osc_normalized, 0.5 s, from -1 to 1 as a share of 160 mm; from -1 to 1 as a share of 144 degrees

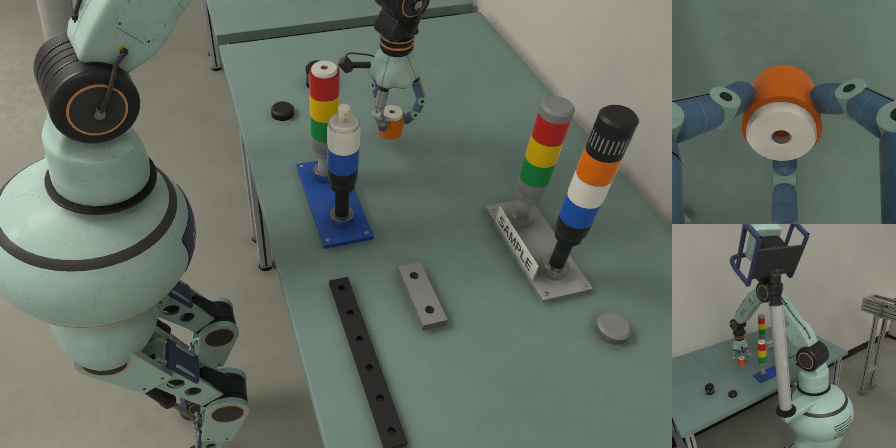R 478 133 76, 0 0 -100, 70 71 0, 42, tips 0 -29 146, 23 14 145, -27 16 146. Base. Camera 132 -787 804, 17 66 -73, 97 -24 1

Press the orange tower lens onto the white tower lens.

[-0.218, -0.261, 0.675, -0.001, 0.002, 0.000, 0.62, 0.000, 0.023, -0.014, -0.022, -0.015, -0.028, 0.022, -0.008, -0.026, 0.000, 0.000, 0.000]
